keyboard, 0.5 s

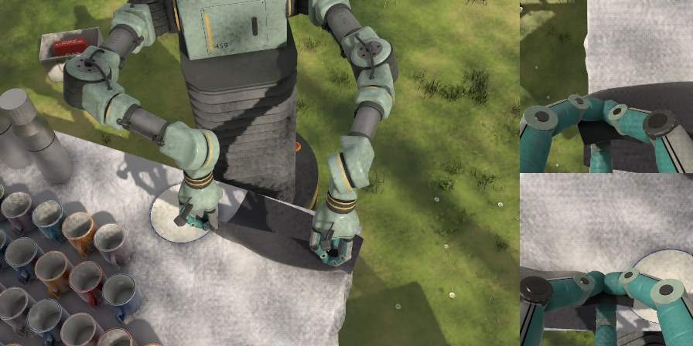R -180 1059 575, -6 98 -16, -63 9 77, 0, tips 0 -9 143, 4 2 142, -7 4 142. L 96 1060 485, -13 93 -34, -98 -18 -11, 0, tips 0 1 145, 7 -5 143, -5 -9 145. Camera 1278, -4 83 56, 100 5 0

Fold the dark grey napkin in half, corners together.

R> d20 f39 w30 k5 j2 z20 L> d14 f39 w13 z31
